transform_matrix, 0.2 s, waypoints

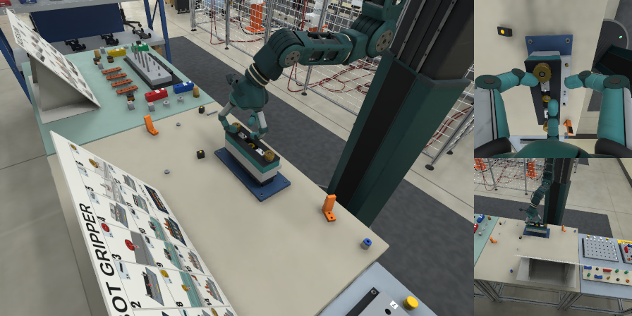R 412 82 106, 1 1 -100, -100 8 -1, 47, tips 0 -34 138, 25 14 135, -28 16 137. Base. Camera 539 657 551, -13 -72 -68, -99 15 4
matrix: -0.081 -0.997 0.013 0.412 -0.997 0.081 0.006 0.082 -0.007 -0.013 -1.000 0.106; gripper: 0.047; thumb: 0.000 -0.034 0.138; index: 0.025 0.014 0.135; middle: -0.028 0.016 0.137
base: 0.000 0.000 0.000

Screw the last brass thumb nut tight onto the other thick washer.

matrix: -0.085 -0.996 0.008 0.413 -0.996 0.085 -0.006 0.070 0.005 -0.008 -1.000 0.105; gripper: 0.048; thumb: 0.000 -0.032 0.136; index: 0.028 0.015 0.137; middle: -0.029 0.016 0.137
